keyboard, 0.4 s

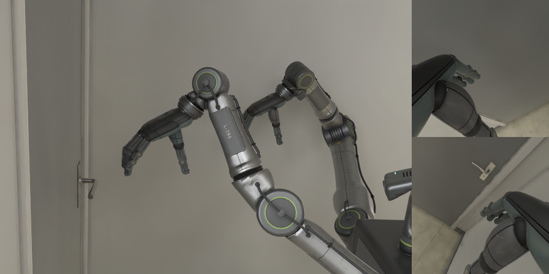R 217 565 1723, 0 100 0, -100 0 -8, 114, tips 18 -13 147, 25 124 148, 5 125 149, -15 125 145, -33 123 122. L -82 499 1251, 0 100 0, 100 0 8, 114, tips 18 13 147, 25 -124 148, 5 -124 149, -15 -125 145, -33 -123 122. Camera 1740, 2 31 95, 100 -7 0

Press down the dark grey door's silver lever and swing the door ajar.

R> a12 r2 s4 q2 j3 x6 thumb 0 7 1 index 0 -7 1 middle 0 -7 0 ring 0 -7 0 little 0 -5 3 L> d2 r6 s4
